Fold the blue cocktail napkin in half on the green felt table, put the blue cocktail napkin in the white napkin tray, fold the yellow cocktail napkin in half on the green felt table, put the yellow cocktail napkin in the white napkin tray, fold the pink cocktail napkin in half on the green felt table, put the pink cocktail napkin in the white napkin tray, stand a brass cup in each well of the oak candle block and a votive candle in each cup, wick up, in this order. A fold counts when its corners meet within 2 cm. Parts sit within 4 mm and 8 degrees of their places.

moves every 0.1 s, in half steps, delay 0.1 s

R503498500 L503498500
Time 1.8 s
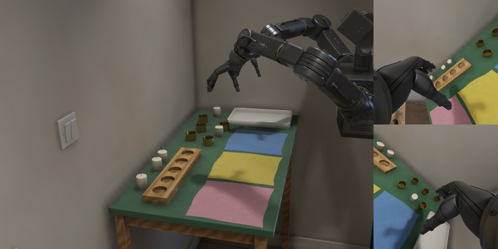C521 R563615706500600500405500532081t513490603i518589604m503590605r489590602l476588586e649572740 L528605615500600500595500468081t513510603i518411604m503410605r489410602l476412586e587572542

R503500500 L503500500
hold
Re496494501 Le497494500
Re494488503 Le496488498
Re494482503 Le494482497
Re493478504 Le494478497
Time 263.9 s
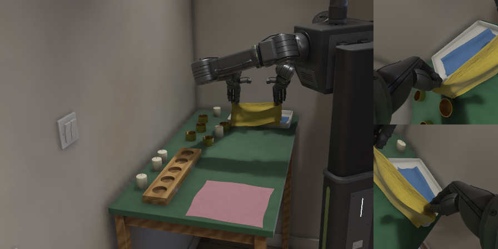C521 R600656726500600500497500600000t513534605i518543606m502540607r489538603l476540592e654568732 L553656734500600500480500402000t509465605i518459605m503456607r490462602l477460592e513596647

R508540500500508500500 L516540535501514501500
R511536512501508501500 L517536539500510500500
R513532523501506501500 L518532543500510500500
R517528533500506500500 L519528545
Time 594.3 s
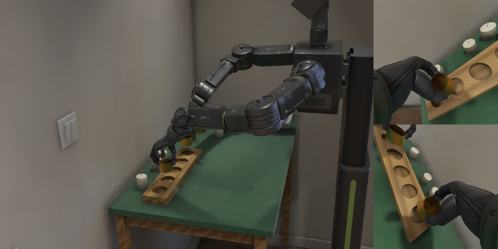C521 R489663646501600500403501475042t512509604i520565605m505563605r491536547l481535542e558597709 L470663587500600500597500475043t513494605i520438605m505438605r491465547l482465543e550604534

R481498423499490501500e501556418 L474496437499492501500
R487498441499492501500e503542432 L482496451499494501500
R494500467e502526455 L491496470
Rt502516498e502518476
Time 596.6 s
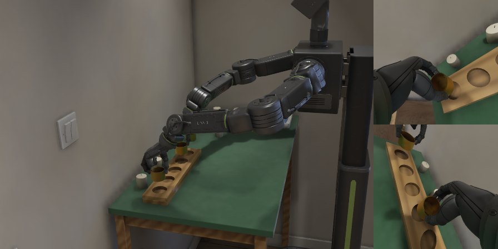C521 R485664630501600500405501467042t513509604i520565605m505563605r491536547l481535542e557609694 L465664574500600500598500481043t513494605i520438605m505438605r491465547l482465543e552603533

R503526506494500500500e507532496 L506528500
R504528504494500500500 L506528500
R504526504494500500500 L504528499
R504524504 L504526499
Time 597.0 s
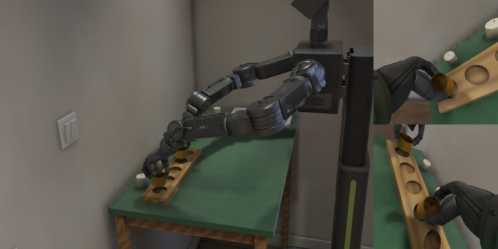C521 R484669631501600497405500467042t513509604i520565605m505563605r491536547l481535542e558613694 L465669574500600501598500481043t513494605i520438605m505438605r491465547l482465543e552604533

R503518503497500500500 L504520499
R503514503497500500500t500516498 L506516500
L504508502
R504502502
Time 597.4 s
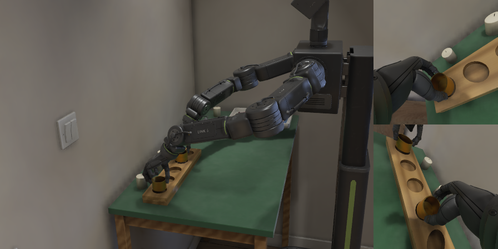C521 R484673631502600495405500467042t513509604i520565605m505563605r491536547l481535542e559616694 L465673573500600501598500481043t513494605i520438605m505438605r491465547l482465543e551605534

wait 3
R504498502 L503498500
R504500502 L503500500
R503502500 L503502503
R503504500 L503504503
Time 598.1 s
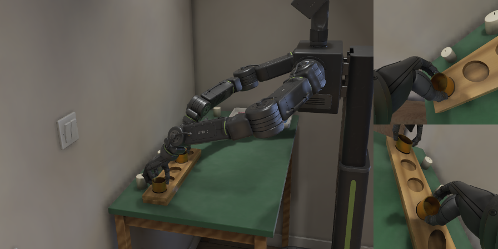C521 R484673631502600495405500467042t512509604i520565605m505563605r491536547l481535542e559616694 L465674573500600501598500481043t513494605i520438605m505438605r491465547l482465543e551606534

R503504500 L503504503
R504504502 L504506502
R504504502 L504506502
R504506502 L504506502
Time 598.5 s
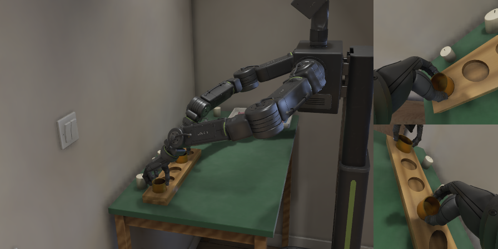C521 R484674631502600495405500467042t512509604i520565605m505563605r491536547l481535542e560617693 L465675573500600501598500481043t513494605i520438605m505438605r491465547l482465543e551606535

R504506502 L504506502
R504506502 L504506502
R504506502 L503504503
R504506502 L503504503
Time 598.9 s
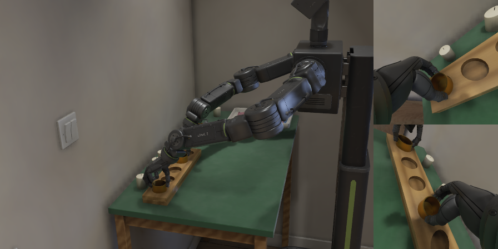C521 R484676631502600495405500467042t512509604i520565605m505563605r491536547l481535542e560618692 L465677573500600501598500481043t513494605i520438605m505438605r491465547l482465543e551607535

R504506502 L503504503
R504504502 L503504500
R504502502 L503502500
R504504502 L503502500t500485499m500506499r500499500
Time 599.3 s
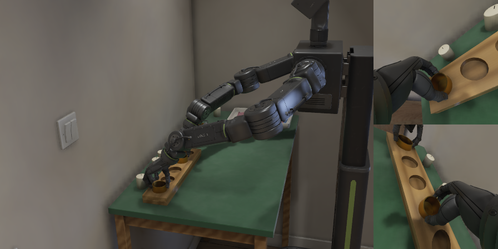C521 R484677631501600495405500467042t512509604i520565605m505563605r491536547l481535542e560618692 L465677574500600501598500481043t513494605i520438605m505438605r491465547l482465543e550607535

R504498502 L503498500
hold
hold
hold
hold
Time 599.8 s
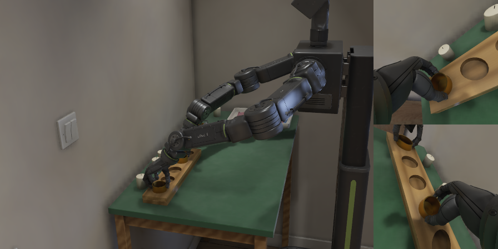C521 R484677631501600495405500467042t512509604i520565605m505563605r491536547l481535542e560618692 L465677573500600501598500481043t512494605i520438605m505438605r491464547l482465543e550607535

hold
Rt502512499i499492499m500497500 Lt500489499i500505499m500505499
Rt501504500i500497500m500499500 L504498502501500499500t500496500i500502500m500502500
Rt500499500i500501500m500501500 Lt500501500i500499500m500499500
Rt500499500i500501500m500501500 Lt500501500i500499500m500499500
Rt500498500i500502500m500502500 Lt500502500i500498500m500498500
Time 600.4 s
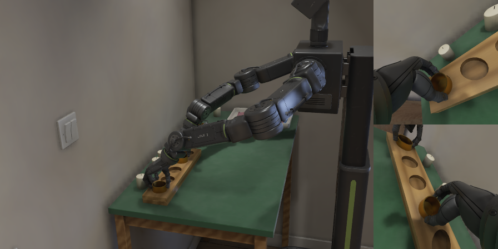C521 R484677631501600495405500467045t512508604i520566605m505564605r491536547l481535542e560618692 L465677573501600502598500481046t512495605i520437605m505437605r491464547l482465543e550607535

Rt500498500i500502500m500502500 Lt500502500i500498500m500498500
Rt500495500i500506500m500507500r500499501l500500501 Lt500505500i500493500m500493500r500501501l500500501
Rt500491500i500511500m500513500r500500503l500499503 Lt500509500i500485500m500485500r500500503l501502502
Rt500493500i500510500m500512500r500499503l501499505 L501498501t500507500m500487500r500502505l500501503
Rr500498504l501499503 Lt500502500r500501503l501502504
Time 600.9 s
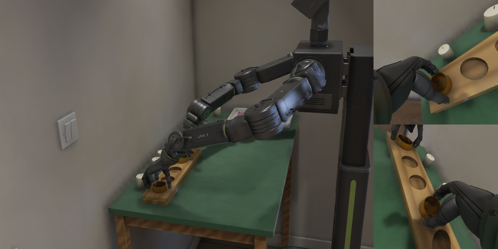C521 R484677631502600495405500467061t512501604i520575606m505575606r491536549l481534544e560618692 L465677573501600502598499481065t512503605i520425606m505425606r492464549l482466544e551607535

Rt500499500r500498504 Lt501497500r500502503l500501505
Rl500500501 Lr500501503
hold
Rr500500502l500500501 Lr500500502
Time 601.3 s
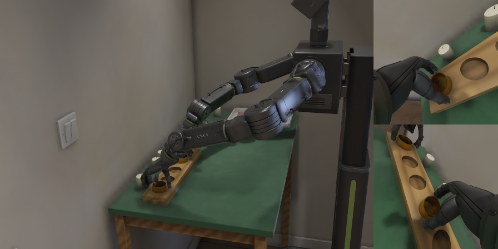C521 R484677631502600495405500467068t512499604i520579605m505579605r491533553l482533547e560618692 L465678573501600502598499481068t513501605i520421605m505421605r492467554l482468549e550607535

Rl500500501
Rl500500501 Lr500500501
Rr500500501l500500501
Rl501500501
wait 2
R504480502l500500501 L504480502499500501500
R504458504 L504458504
R511432512501504501500 L505432512497502503500
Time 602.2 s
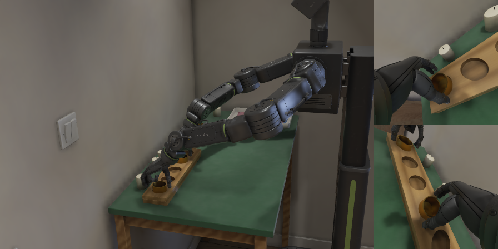C521 R484676631501600495406500467068t512499604i520579605m505579605r491533555l482533549e560618692 L465676573501600502598500481068t513501605i520421605m505421605r492467555l482468550e551607535

R519418523504508502500 L508416523499504501500
R533422545507516502500 L511418544499508501500
R548438567507524502500e499464582 L513434567499512501500
R557462586506530500500e509478592 L516458588499516501500
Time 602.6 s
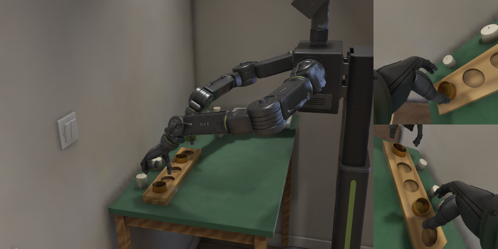C521 R488664635500600497404499473068t512499604i520579605m505579605r491533555l482533550e559613699 L466664578500600501598500478068t513501605i520421605m505421605r492467555l482468550e552604533

R561482596503534500500e516492591 L520480601500518500500
R560494597501534499500e525500589 L524492609500522500500
R558498596501534499500e528500583 L525498613500522500500
R556498593501532499500e525482577 L528498613500524500500
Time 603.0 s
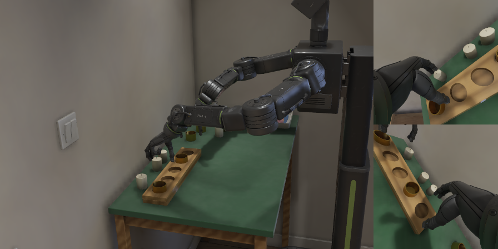C521 R497660650499600499400499491068t512499604i520579605m505579605r491533555l482533550e561611715 L469660594499600500595501468068t513501605i520421605m505421605r492467555l482468550e548604536

R554500591501530499500e522462572 L528498613500524500500
R553500590501530499500e523446569 L528498613500524500500
R551500588501528499500e520440557 L528498613500524500500
R549500586500528497500e522434553 L529498614500524500500
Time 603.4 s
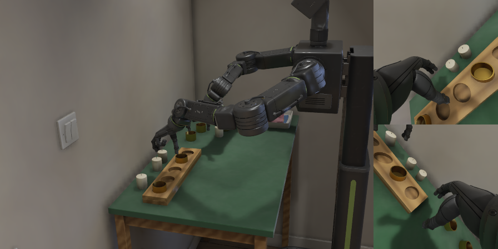C521 R505660665498600500400498508068t512499604i520579605m505579605r491533555l482533550e565606728 L473661612500600500590500455068t513501605i520421605m505421605r492467555l482468550e542607543

R547500584500528497500e523430549 L529498614500524500500
R546500583500528497500e525430542 L529498614500524500500e473514541
R545500584500528497500e527436538 L528498613500524500500e460514566
R543500582500528497500e531452540 L528498613500522500500e462512571
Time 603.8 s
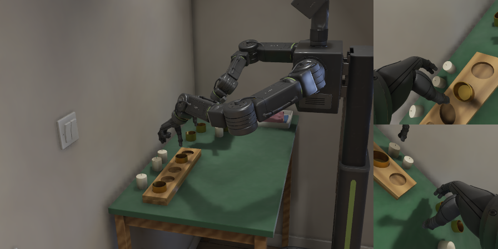C521 R512661678499600499403499523068t512499604i520579605m505579605r491533555l482533550e569596737 L477661631500600500583500444068t513501605i520421605m505421605r492467555l482468550e536610552

R543500582500526497500e532458538 L529498614500522500500
R543500582501526499500e534462537 L531498613500522500500
R542500581501526499500e538470541 L531498613501522501500
R541500580501526499500e539484540 L531498613501522501500
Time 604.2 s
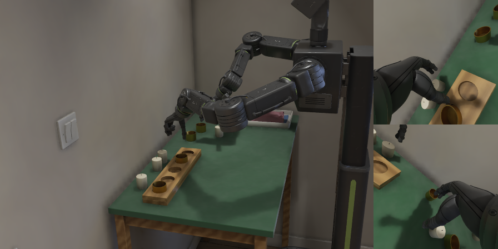C521 R519661692499600499407499538068t512499604i520579605m505579605r491533555l482533550e575588744 L482661650500600499575500433068t513501605i520421605m505421605r492467555l482468550e530612563

R541500580501526499500e544492541 L529498612501522501500
R541500580500524500500e549498545 L529498612500522500500
R541500580500524500500e552500545 L529498612500520500500
R538498579500526500500e552500542 L531498613501518501500
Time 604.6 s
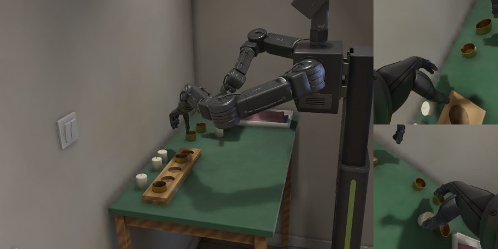C521 R526661705499600500414500551068t512499604i520579605m505579605r491533555l482533550e582586751 L486661668500600499566500425068t513501605i520421605m505421605r492467555l482468550e526614577

R538500579500526497500e552502539 L532500612501518501500
R536508578500526497500e551508535 L532508609501518501500
R536518575501524499500e550512533 L531518605500516500500
R533532568500522500500e540518526 L527532595500512500500
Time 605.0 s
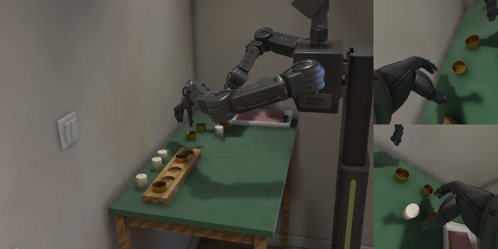C521 R532662718500600499422500563068t512499604i520579605m505579605r491533555l482533550e591586758 L491661687500600500558500418068t513501605i520421605m505421605r492467555l482468550e524614593

R527540559500518500500 L523538582501510501500
R522540548500514500500 L519538564501508501500
R517532533501510499500 L515532546501506501500
R512520519 L509520527
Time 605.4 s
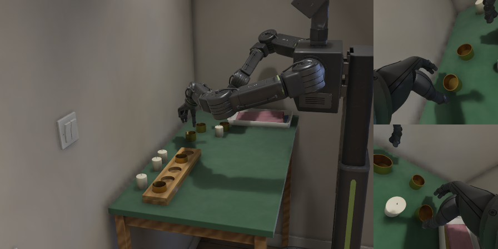C521 R536668728500600499429501570068t512499604i520579605m505579605r491533555l482533550e598589762 L494667700500600499553499415068t513501605i520421605m505421605r492467555l482468550e526617607

hold
R503502500501502501500
hold
R500498497
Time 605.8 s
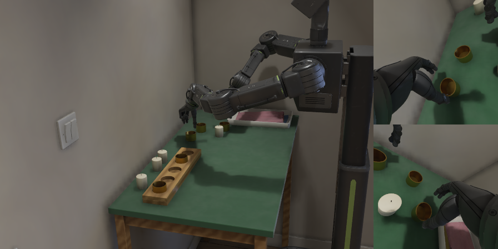C521 R537670730500600499430500572068t512499604i520579605m505579605r491533555l482533550e599590762 L495669703500600499552500415068t513501605i520421605m505421605r492467555l482468550e527618611

hold
hold
L502498496
R500498494 L500500494
R499500493 L500500492
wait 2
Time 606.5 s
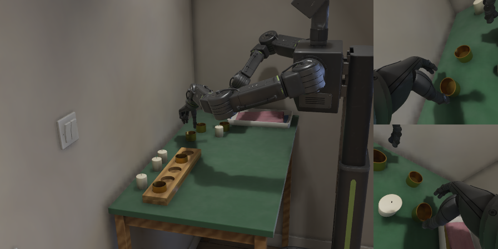C521 R536670729500600500430500572068t512499604i520579605m505579605r491533555l482533550e599591762 L495670703499600500552500414068t513501605i520421605m505421605r492467555l482468550e527618610

L500498497
R501498499
hold
R501500499 L503500497
R503504497 L503506497
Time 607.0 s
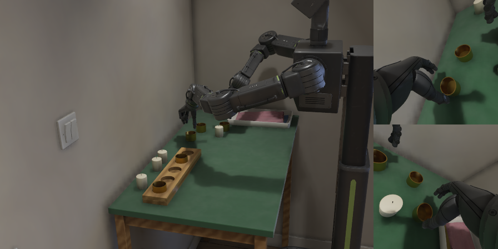C521 R536670729500600500430500572068t512499604i520579605m505579605r491533555l482533550e598591762 L495670703499600500552500415068t513501605i520421605m505421605r492467555l482468550e527618610

R504512499 L504514499
R506522497 L503524500501500499500
R504530499 L503532500
R504534499 L503536500
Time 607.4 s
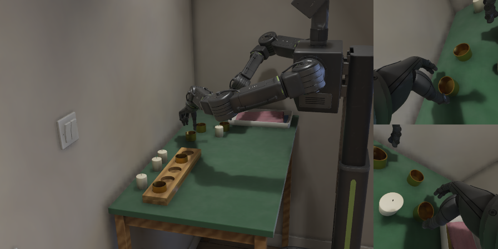C521 R537672729500600500430500572068t512499604i520579605m505579605r491533555l482533550e598592762 L495672703500600500552500415068t513501605i520421605m505421605r492467555l482468550e527619610

R503536497e483514491 L501536499
R503534497501500499500e483512491 L503534497
R503530497 L503530497
R503524497 L503524497
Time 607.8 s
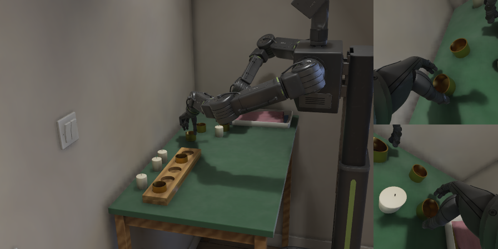C521 R537678729500600500430500572068t512499604i520579605m505579605r491533555l482533550e596594761 L495678703500600500552500414068t513501605i520421605m505421605r492467555l482468550e529622611

R501516499 L503516497
hold
hold
hold
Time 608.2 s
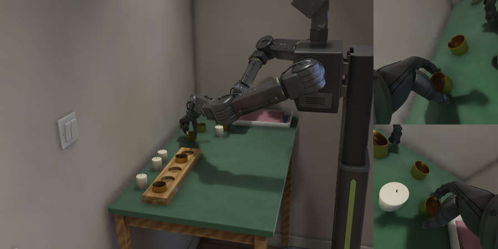C521 R537681729501600500430500572068t512499604i520579605m505579605r491533555l482533550e595596760 L495681703500600500552500414068t513501605i520421605m505421605r492467555l482468550e530624612

hold
Rt501505500i500496500m500496500 Lt500497500i500504500m500504500
Rm500495500 Lm500505500
Rt500505500i500495500m500495500 Lt500497500i500504500m500505500
Rt500505500i500495500m500495500 Lt500497500i500504500m500505500
Rt500505500i500495500m500495500 Li500505500m500505500
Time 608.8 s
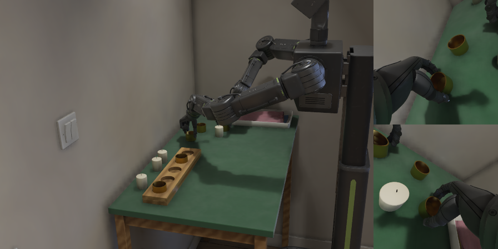C521 R537681729500600500430500572058t513504604i520574605m505574605r491533555l482533550e595596760 L495681703500600500552500415060t513498605i520425605m505426605r492467555l482468550e530624612

Rt500505500i500495500m500495500 Lt500497500i500505500m500505500
Rt500505500i500495500m500495500 Li500505500m500505500
Ri500495500m500495500 Lt500497500i500505500m500505500
Rt500499500i500495500m500495500 Li500505500m500505500
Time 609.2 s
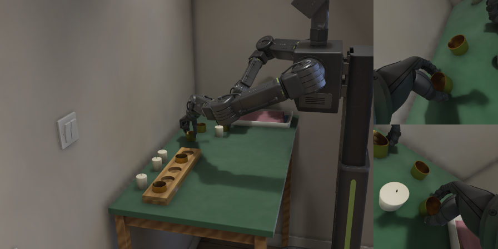C521 R537681729500600500430500572047t513509604i520568605m505568605r491533555l482533550e595596760 L495681703500600500552500415051t513495605i520431605m505432606r492467555l482468550e530624612

Rt500501500i500499500m500499500 Lt500497500i500505500m500505500
Rt500507500i499498500m500498500 Lt500497500i500505500m500500499
Rt501514499i499496500m500496499r500500498l500500498 Lt500501500i500501500m500501500
Rt501517498i499493499m500493498l501500498 Lt500496500i499502500m500504499
Rr500500497 Lt500490499i499505499m500507499r500500498l500499498
Rt500516498i499491499m500491498l501500498 Lt501485499i499508499m500508498l501500498
Rr500500498 Lr500500497l501499498
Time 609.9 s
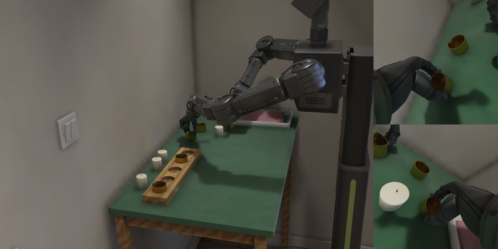C521 R537681729500600500430500572043t513510605i520566605m505566605r492533553l482533548e595596760 L495681703500600500552500414044t513492605i520436605m505436605r492467554l482467549e530624612

Rm500492498r500500498l500500498 Lt501484498i499509499m500509498l501499498
Rr500500498l500500498 Lr500500498
Lr500500498l500500498
Rr500500498l500500498 Lr500500498l500500498
hold
Lm500508498r500500498l500500498
Rr500501499l500501499
hold
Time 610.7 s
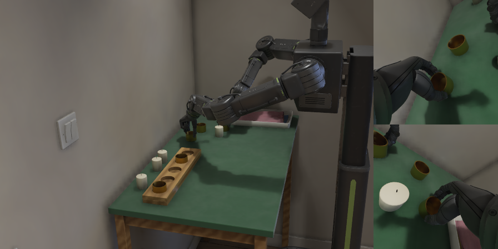C521 R537681729500600500430500572043t513510605i520566606m505566605r492533549l482534544e595596760 L495681703500600500552500415043t513492605i520437606m505437605r492467549l482466544e530624612

hold
R500484497 L501486499r500499499l500499499
R500466497i500492499r500501499l500501499 L500470497
R500438497 L500446494
R502420496 L502426490
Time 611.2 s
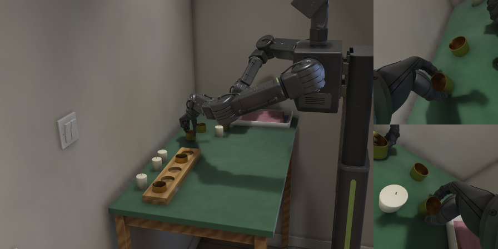C521 R537679729500600500430500572043t512510605i520566606m505566605r492534548l482535543e596595761 L495679703500600500552500415043t513492605i520437606m505437605r492466548l482465543e529624612

R495414488500496500500e513454505 L501416477500498500500r499499499e478460474
R484422480500490500500t501517498r500501499e500456497 L499418460500494500500e478460461
R472442466500484500500e481466488 L494436440500490500500e480468443
R464460452500480500500e470480482 L491456422500486500500
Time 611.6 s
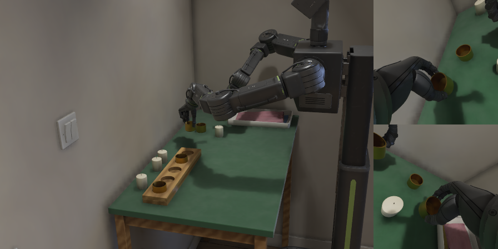C521 R535666728500600500428500570043t512510605i521566606m505566605r492535547l481535542e598589762 L495666699500600500554500416043t513492605i520437606m505437605r491465547l482465543e526618607

R461478443501478501500e457486474 L487474412499484499500
R459488437501476501500 L486486405499484499500
R460494436499476501500 L484494403499484499500
R460498433499476501500 L483498402500484500500
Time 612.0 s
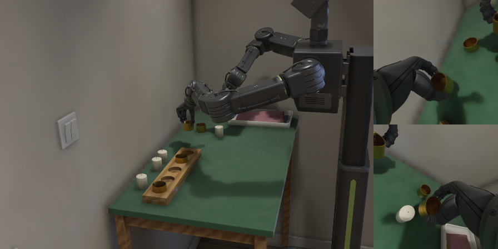C521 R528662719500600500420500560043t512510605i521566606m505566605r492536547l481535542e592586758 L492662685500600500561500420043t513492605i520437606m505437605r491465547l482465543e524615595

R460498433499476501500 L483500402500482500500
R462496432500476500500 L483500402500482500500
R462496432500476500500e453500461 L481500403499484499500
R462496429500476500500e455500460 L480498404499484499500
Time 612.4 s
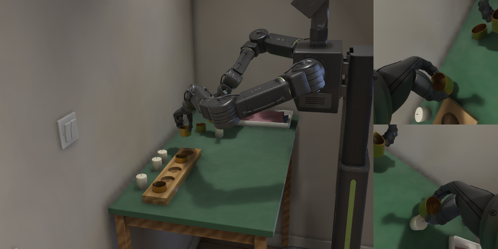C521 R522662708500600500413500549043t512510605i521566606m505566605r492536547l481535542e585586753 L489662670499600500568501427043t513492605i520437606m505437605r491465547l482465543e525615581

R463498431500476503500e456502459 L480498404499484499500
R463498431500476503500e458504457 L481498406500484500500
R463498431499476501500e459504456 L481498406500484500500
R465496429499476501500t502517497e461504454 L481498406500484500500
